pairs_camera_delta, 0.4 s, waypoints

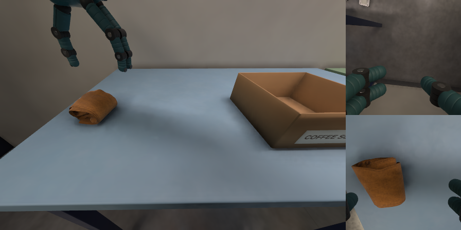R -161 -117 248, 0 80 60, 98 12 -16, 109, tips 0 -64 146, 12 62 147, -12 62 147. L -513 -107 116, 0 80 60, -100 5 -7, 41, tips 0 29 146, 12 -28 147, -12 -28 146. Base. Head 9 37. Camera 189, 0 -80 -61

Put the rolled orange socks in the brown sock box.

R: position x=-47 y=+69 z=+33 rotation rx=+6.6 ry=-3.3 rz=-3.9 thumb thumb_x=+0 thumb_y=+0 thumb_z=+0 index index_x=+0 index_y=+0 index_z=+0 middle middle_x=+0 middle_y=+0 middle_z=+0 | L: position x=+0 y=+0 z=+0 grip=+1 thumb thumb_x=+0 thumb_y=+0 thumb_z=+0 index index_x=+0 index_y=+0 index_z=-1 middle middle_x=+0 middle_y=+0 middle_z=+0 | base forward=+0 left=+0 turn_left=+0.0
